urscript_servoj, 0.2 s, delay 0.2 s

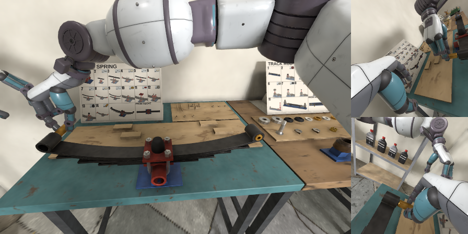R joints 151 8 -102 91 126 -44 -12, 630 310 156, -6 5 -100, 6 100 5, 5, tips 21 40 154, 24 75 155, 9 56 78. L joints -23 97 74 94 128 -63 -43, 712 493 185, 17 -20 -97, -63 73 -26, 57, tips 21 -19 153, 30 -97 155, 6 -96 155. Torso joints 267. Base. Head -4 31. Camera 272 -6 388, 85 -6 -52, -7 -100 0
servoj([2.6388, 0.1386, -1.7744, 1.5866, 2.1937, -0.7596, -0.2061]) # right
rq_move(244) # right
set_thumb([0.021, 0.040, 0.154]) # right
set_index([0.024, 0.075, 0.155]) # right
set_middle([0.009, 0.056, 0.078]) # right
servoj([-0.4000, 1.6992, 1.2869, 1.6329, 2.2368, -1.0947, -0.7469]) # left
rq_move(133) # left
set_thumb([0.021, -0.019, 0.153]) # left
set_index([0.030, -0.097, 0.155]) # left
set_middle([0.006, -0.096, 0.155]) # left
set_torso([0.267])
set_base([0.000, 0.000, 0.0000])
set_head([-0.0695, 0.5418])

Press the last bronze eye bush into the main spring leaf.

servoj([2.6409, 0.1394, -1.7752, 1.5938, 2.1915, -0.7556, -0.1995]) # right
rq_move(255) # right
set_thumb([0.024, 0.053, 0.150]) # right
set_index([0.026, 0.063, 0.151]) # right
rq_move(134) # left
set_base([0.000, 0.000, 0.0001])
